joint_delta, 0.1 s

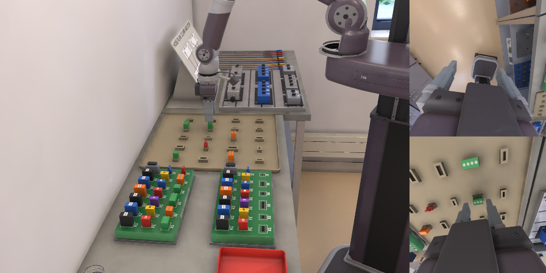R joints 72 51 22 88 0 19 -12, 184 -579 63, 0 0 -100, -87 -49 0, 39. L joints 1 36 26 74 0 44 -1, 523 195 194, 0 0 -100, 0 -100 0, 94. Torso joints 834. Base. Camera 1205 176 644, -70 -54 -46, -59 81 -4

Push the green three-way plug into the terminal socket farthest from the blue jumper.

R499506501496500497501500 B500500500
